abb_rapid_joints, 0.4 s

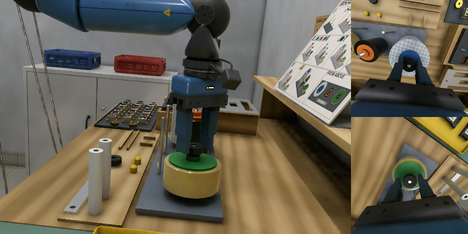R joints 8 17 73 0 -90 -138, 537 -282 114, 0 0 -100, -77 -64 0, 44. L joints -26 25 75 0 -100 21, 534 -4 188, -1 0 -100, 8 100 0, 34. Torso joints 843. Base. Camera 525 -861 303, -5 97 -24, 99 7 8
T_ROB_R: MoveAbsJ [8.3,17.3,73.2,0.1,-90.5,-138.1], vmax, fine, tool0;
T_ROB_R: g_MoveTo 44.2;
T_ROB_L: MoveAbsJ [-25.6,24.9,74.9,0.4,-100.2,21.4], vmax, fine, tool0;
T_ROB_L: g_MoveTo 33.8;
Set_torso [843.2];
Set_base [0.0,0.0,0.0];

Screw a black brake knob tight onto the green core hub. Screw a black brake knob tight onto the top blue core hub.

T_ROB_R: MoveAbsJ [8.4,17.3,73.2,0.1,-90.5,-138.2], vmax, fine, tool0;
T_ROB_L: MoveAbsJ [-25.7,25.0,74.8,0.3,-100.3,7.4], vmax, fine, tool0;
T_ROB_L: g_MoveTo 24.5;
Set_base [-0.1,-0.2,0.0];
